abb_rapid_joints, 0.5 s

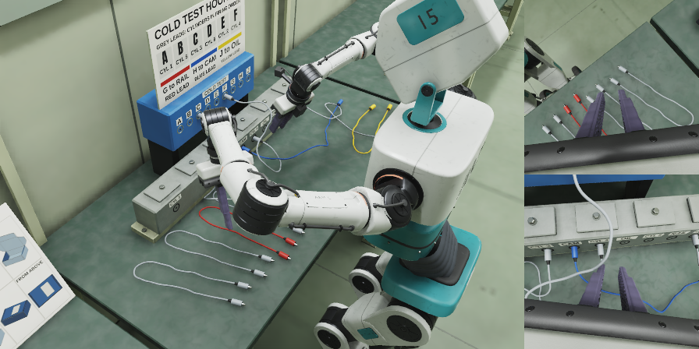R joints 103 26 -99 103 75 -84 93, 533 -101 146, 42 -10 -90, -25 -97 -1, 27. L joints 129 53 -125 101 -64 106 10, 370 347 200, -32 19 -93, 50 86 0, 27. Torso joints 298. Base. Camera -123 986 1103, 40 -61 -68, -83 -56 1
T_ROB_R: MoveAbsJ [103.2,26.0,-99.1,102.9,75.2,-84.5,92.6], vmax, fine, tool0;
T_ROB_R: g_MoveTo 26.7;
T_ROB_L: MoveAbsJ [129.4,52.6,-124.5,101.1,-64.2,106.1,10.4], vmax, fine, tool0;
T_ROB_L: g_MoveTo 27.3;
Set_torso [297.7];
Set_base [0.0,0.0,0.0];

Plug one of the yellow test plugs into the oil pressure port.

T_ROB_R: MoveAbsJ [106.2,39.0,-99.2,113.8,78.0,-93.1,106.3], vmax, fine, tool0;
T_ROB_R: g_MoveTo 31.7;
T_ROB_L: MoveAbsJ [129.1,52.7,-124.6,101.3,-64.5,105.7,10.5], vmax, fine, tool0;
Set_torso [301.4];
Set_base [0.2,0.1,0.0];
